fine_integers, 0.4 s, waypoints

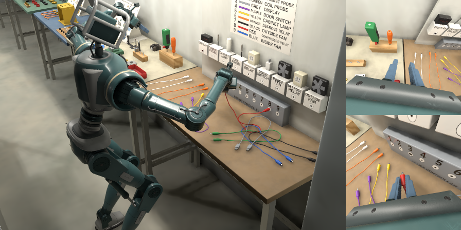R 602 -211 122, 47 53 -71, 76 -65 1, 12. L 468 388 303, 70 -14 -70, -20 -98 0, 30. Base. Camera -488 -1530 1021, 43 74 -53, 85 -52 -4
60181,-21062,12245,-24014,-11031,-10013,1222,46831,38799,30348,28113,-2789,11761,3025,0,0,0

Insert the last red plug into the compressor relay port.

61182,-24420,18962,-28175,-2274,-12169,17,46860,38816,30335,28120,-2780,11759,3025,4,-2,0
